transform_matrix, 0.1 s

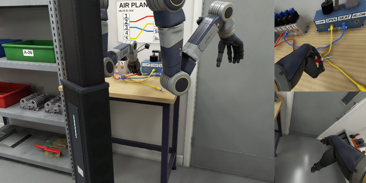R 417 -267 1071, 0 0 -100, 100 0 0, 96, tips 15 -12 123, 21 106 124, 4 106 125, -13 107 122, -28 104 102. L 422 285 895, 17 -27 -95, -53 -83 14, 3, tips 18 -34 106, 18 -58 108, 7 -45 63, -10 -43 56, -22 -42 51. Base. Camera -486 -710 1276, 62 70 -34, 75 -67 -1
right matrix: 0.000 1.000 -0.002 0.417 1.000 0.000 -0.001 -0.267 -0.001 -0.002 -1.000 1.071; gripper: 0.096; thumb: 0.015 -0.012 0.123; index: 0.021 0.106 0.124; middle: 0.004 0.106 0.125; ring: -0.013 0.107 0.122; little: -0.028 0.104 0.102
left matrix: 0.830 -0.533 0.167 0.422 -0.482 -0.834 -0.268 0.285 0.282 0.142 -0.949 0.895; gripper: 0.003; thumb: 0.018 -0.034 0.106; index: 0.018 -0.058 0.108; middle: 0.007 -0.045 0.063; ring: -0.010 -0.043 0.056; little: -0.022 -0.042 0.051
base: 0.000 0.000 0.000

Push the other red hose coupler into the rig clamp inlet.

right matrix: 0.000 1.000 -0.003 0.417 1.000 0.000 -0.002 -0.267 -0.002 -0.003 -1.000 1.071
left matrix: 0.898 -0.393 0.196 0.436 -0.340 -0.905 -0.257 0.295 0.278 0.165 -0.946 0.895; gripper: 0.000; thumb: 0.021 -0.056 0.092; index: 0.023 -0.036 0.093
